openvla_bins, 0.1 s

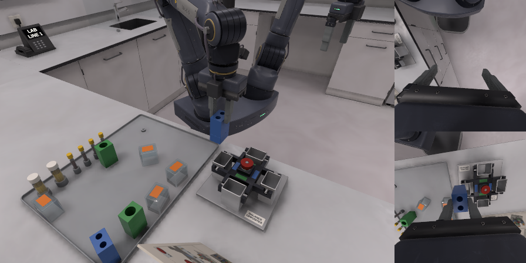R 62 -43 613, 2 78 63, 82 35 -46, 34. L 452 -291 748, 2 78 62, 80 -39 46, 110. Base. Camera 1471, -2 -78 -62

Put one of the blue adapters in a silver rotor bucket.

143 134 119 128 128 128 63 128 128 128 128 128 128 255 128 128 128
